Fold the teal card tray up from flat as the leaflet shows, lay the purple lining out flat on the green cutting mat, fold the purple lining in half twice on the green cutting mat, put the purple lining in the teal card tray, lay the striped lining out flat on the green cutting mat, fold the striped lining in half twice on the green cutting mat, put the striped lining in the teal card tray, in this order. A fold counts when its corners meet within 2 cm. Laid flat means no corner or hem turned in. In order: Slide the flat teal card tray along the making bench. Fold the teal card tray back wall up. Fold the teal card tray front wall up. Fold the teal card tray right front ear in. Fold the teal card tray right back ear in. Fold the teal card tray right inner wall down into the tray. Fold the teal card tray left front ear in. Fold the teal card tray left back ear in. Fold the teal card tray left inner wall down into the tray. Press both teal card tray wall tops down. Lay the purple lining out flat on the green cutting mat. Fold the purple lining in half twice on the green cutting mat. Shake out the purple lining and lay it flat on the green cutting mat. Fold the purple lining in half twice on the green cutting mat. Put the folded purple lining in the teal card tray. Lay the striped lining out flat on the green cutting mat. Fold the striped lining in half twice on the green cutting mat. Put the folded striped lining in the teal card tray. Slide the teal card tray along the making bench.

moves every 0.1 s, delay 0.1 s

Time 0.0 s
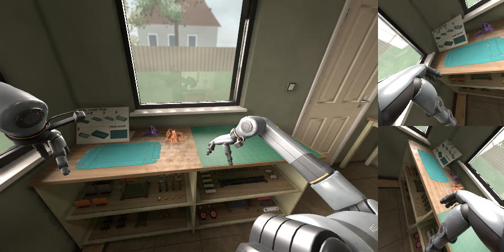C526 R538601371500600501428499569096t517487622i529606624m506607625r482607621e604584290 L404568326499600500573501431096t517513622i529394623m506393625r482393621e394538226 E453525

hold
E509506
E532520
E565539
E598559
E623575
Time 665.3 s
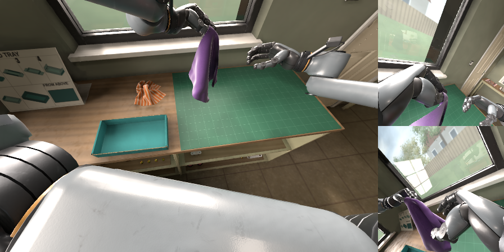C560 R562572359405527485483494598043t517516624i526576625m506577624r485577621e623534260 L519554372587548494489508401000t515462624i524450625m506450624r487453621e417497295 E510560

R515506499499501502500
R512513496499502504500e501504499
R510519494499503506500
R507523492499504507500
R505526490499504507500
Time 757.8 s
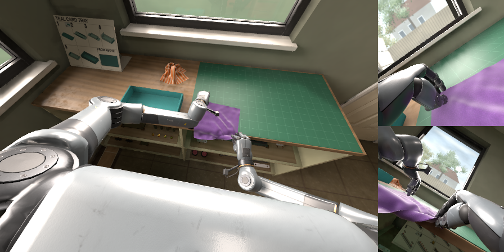C560 R560652318498563578511423563000t515539625i524551625m506552626r487548621e619589226 L526650375515592536485538409009t517466623i525441624m506440624r486440621e433587311 E510560

Rt502485499i502520501m500519501r498520500 L500502501
Rt501481499i502519498m500512499r499514500
Rt500488499i501511498m500508499r499508499 L500501500t501502501
Rt500495499m500504499r499506500
Ri500501500 L500501501
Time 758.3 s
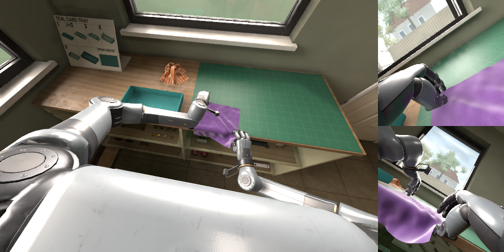C560 R560652318498563578511423563034t517521624i526573625m506571624r485570621e619589226 L526650375515592536485538409009t517465623i525441624m506440624r486440621e433587311 E510560

L500502501
hold
L500502500
L500501500
R500500499 Lt500503500
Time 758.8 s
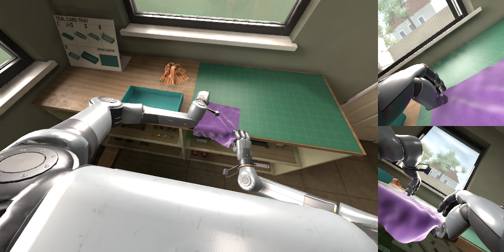C560 R560652318498563578511423563036t517521623i526573625m506573625r485574621e619589226 L526650375515592536485538409009t517465624i525441624m506440624r486440621e433587311 E510560

R500499496 L500502501
R500498492
R499497490 L500501500t500503501
R499496488
R499494487
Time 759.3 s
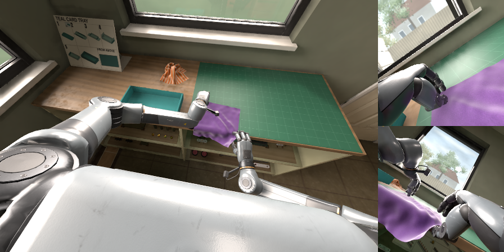C560 R560651315498563578511423563036t517520623i526573625m506573625r485574621e619588224 L526650375515592536485538409009t517466623i525441624m506440624r486440621e433587311 E510560

R500492487499500500500e505490497 L500502500
R500490488498500501500
R499490490497500501500
R499491491
R500492493498500500500 Lt499504501
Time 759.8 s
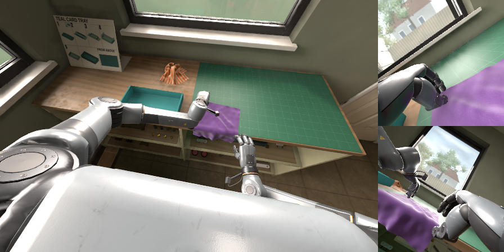C560 R559647308497565576512425565036t517520623i526573625m506573625r485574621e622583222 L526650375515592536485538409009t517466623i525441624m506440624r486440621e433587311 E510560

R500493495
R500495497
hold
R500499500
R500500500
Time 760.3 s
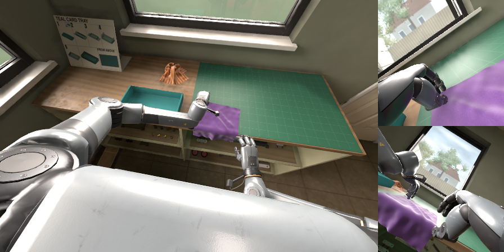C560 R559644305497567575512426566036t517520623i526573625m506573625r485574621e623580220 L526650375515592536485538409009t517466624i525441624m506440624r486440621e433587311 E510560

hold
hold
hold
hold
Lt500505501
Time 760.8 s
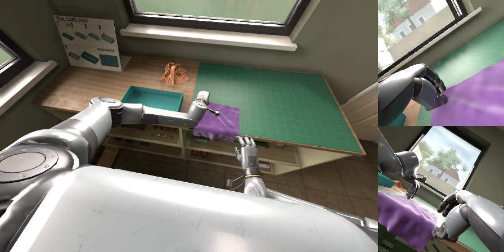C560 R559644305497566575512426566036t517520623i526573625m506573625r485574621e623580220 L526650375515592536485538409009t517466624i525441624m506440624r486440621e433587311 E510560

hold
hold
hold
hold
hold
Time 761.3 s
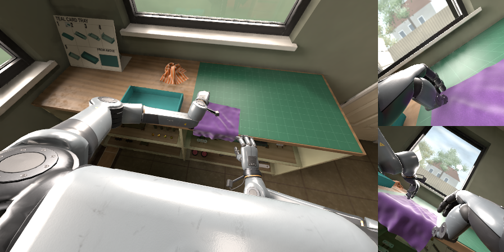C560 R559644305497566575512426566036t517520623i526573625m506573625r485574621e623580220 L526650375515592536485538409009t517466624i525441624m506440624r486440621e433587311 E510560

hold
R502496508498500500500t500502500i500498500m500498500r500497500
R504491516497500501500t500508500i499492500m500492500r501492500
R505489522496499501500t500512500i499488500m500488500r501488500
R505490525495499502500t500511500i499489500m500489500r501492500
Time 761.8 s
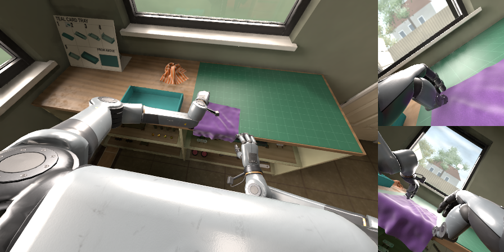C560 R560642308497568573512428568031t517523623i526571625m506571625r485571621e624579221 L526650375515592536485538409009t517466624i525441624m506440624r486440621e433587311 E510560

R505491529494499502500t500502500i500498500m500499500r501494500
R506492532493499502500t500505499i500496499m500498499
R507495536491499503500t500502500i500498500m500498500e503493517
R507498538490499503500t500501500i500497500m500498500
R508501540490500502500t500504499i500496499m500498500 L500502500
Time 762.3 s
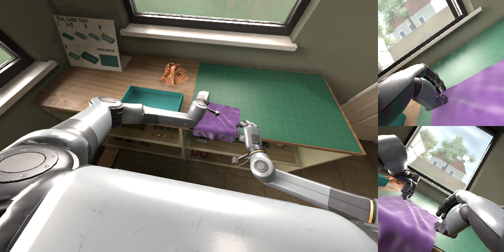C560 R563638324492577564514438577010t517533623i525560624m506561624r486561621e626575228 L526650375515592536485538409009t517466624i525441624m506440624r486440621e433587311 E510560

R508503540490500502500t500499500i500499500m500499500
R507505539491499503500t500503499i500498499e498502525
R506507538491499503500t500499501i500502501 Lt499505501
R507509536492500502500
R507511533493500501500
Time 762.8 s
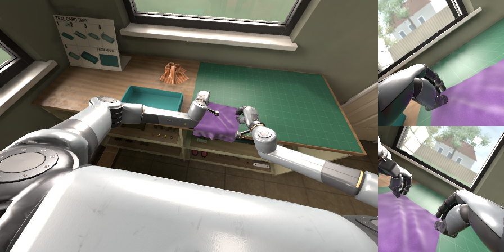C560 R566640345487586549515453587007t517535623i524558624m506559625r486561621e625575240 L526650375515592536485538409009t517466624i525441624m506440624r486440621e433587311 E510560

R506513528495500500500i500501500
R504514522496500500500e492504519 L500501500
R503515516
R503513511499501500500
R502509505 L499502500
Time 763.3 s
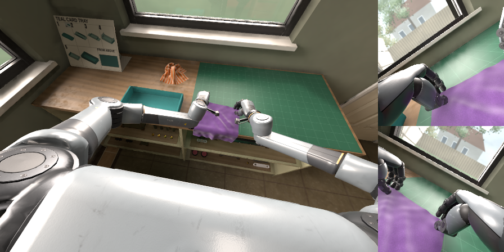C560 R569648359486590541515461591009t517534624i525560625m506559625r486561621e621579250 L526651375515592536485538409010t517467624i525441624m506440624r486440621e433587311 E510560

Lt500504501
hold
hold
R500501500
R500503500 L500502500
R500503501
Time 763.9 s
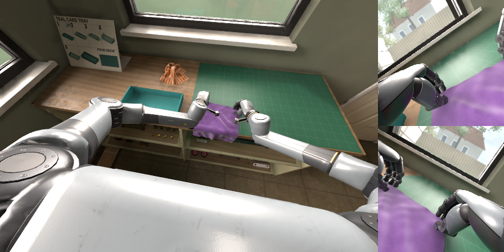C560 R570651360486590540516462591009t517534624i525560625m506559625r486561621e619581251 L526650375515592536485538409010t517467624i525441624m506440624r486440621e433587311 E510560

R499502501
Lt500503500
R500502500 L499501500
hold
L500501500t499503501
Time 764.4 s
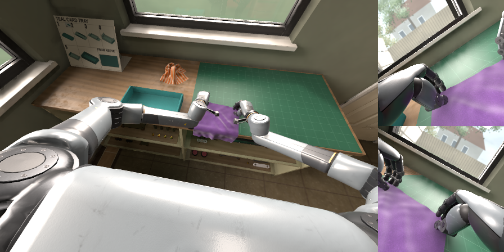C560 R570651360486590540516462591008t517535623i525560625m506559625r486561621e619582252 L526651375515592536485538409010t517467623i525441624m506440624r486440621e433587311 E510560

R500501502t499498500 L500502501
R500501503 L500501502
R501501505 L500502504
R502501507 L500501505
R502500509t499498501 L500501506t499501500
R502500510 L500501508
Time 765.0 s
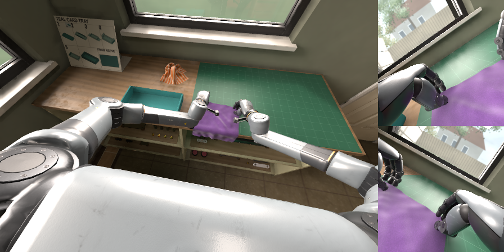C560 R570651363486590540516462591009t517534623i525560625m506559625r486561621e618582253 L526650376515592536485538409011t517468624i525441624m506440624r486440621e434587311 E510560

R503500510 L501500508
R503499510 L501499508
R503499510t500499500 L501499507t500500501
R503499510 L501499507t501499500
R502499509t501501500 L501500506
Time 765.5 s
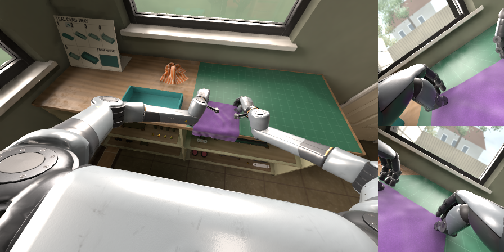C560 R572651368486591540516462591010t516533624i525560625m506559625r486561621e617583256 L526650380515592536485538409012t516468624i525441624m506440624r486440621e435587311 E510560

R501499509 L501501506t501498499
R501500508 L501501505
R501501505 L500501504
R501501503 L500501502
hold
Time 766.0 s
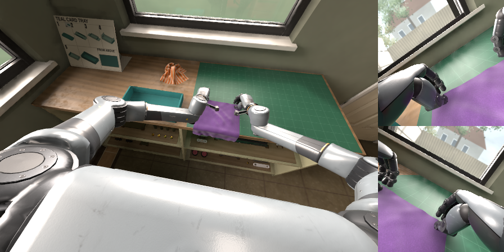C560 R572651371486591540516462591009t517534624i525560625m506559625r486561621e616583258 L527651383515592536485538409009t517466623i525441624m506440624r486440621e436587311 E510560

R500501501
L500501501
hold
hold
hold
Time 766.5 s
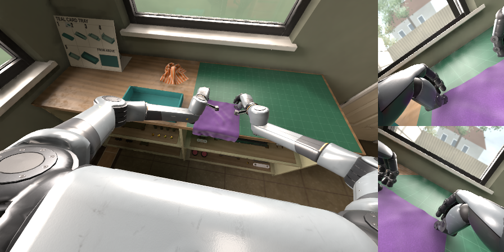C560 R572651372486590540516462591009t517534624i525560625m506559625r486561621e615584259 L527651383515592536485538409009t517466623i525441624m506440624r486440621e437587312 E510560

Lt499501501
Rt499499499
R500501500 L500501500
Lt500502500
R500502501 L500502501
hold
R500502501t499499501
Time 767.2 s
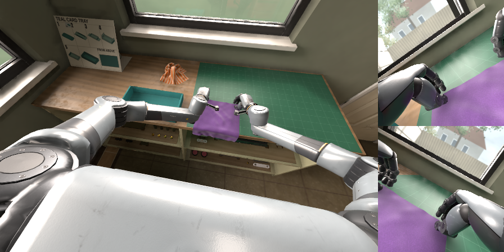C560 R572652372486590540516462591008t517534623i525560625m506559625r486561621e615584259 L527651383515592536485538409009t517466623i525441624m506440624r486440621e437587312 E510560

R500503501 Lt499502501
R500502502 L500503501
R500502502t500497501 Lt499503501
R500502504 L500503503
R501502507t500497501 L500503504
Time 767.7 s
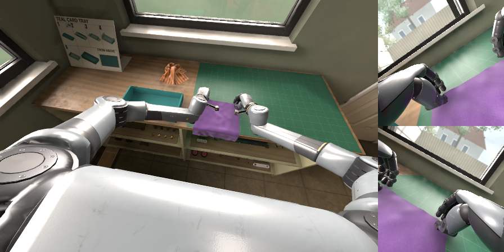C560 R572652373486590540516462591008t517535623i525560625m506559625r486561621e615584259 L527651384515592536485538409009t517465624i525441624m506440624r486440621e437587312 E510560

R501502508t499496501 L500503505
R502502509 L500502506
R502501509 L500502506
R502501508 L501502505t500503500
R502501507 L500502504
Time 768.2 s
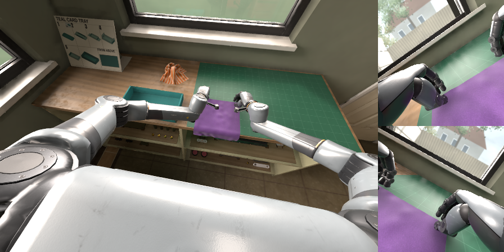C560 R573651377486590540516462591010t517533624i525560625m506559625r486561621e614584261 L527651385515592536485538409009t516466624i525441624m506440624r486440621e438587312 E510560

R501501505 L500502504
R500501504 L500501503
hold
R500502501
Rt499499501
Lt500501501
hold
